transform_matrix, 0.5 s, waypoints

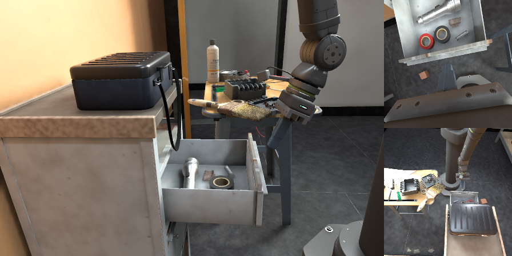R 214 324 535, 22 36 -91, 74 -67 -9, 0. Camera -134 829 815, 74 -56 -37, -62 -78 -5
matrix: 0.638 0.739 0.215 0.214 0.649 -0.667 0.365 0.324 0.413 -0.093 -0.906 0.535; gripper: 0.000

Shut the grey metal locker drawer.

matrix: 0.555 0.770 0.316 0.223 0.568 -0.628 0.533 0.336 0.608 -0.117 -0.785 0.471
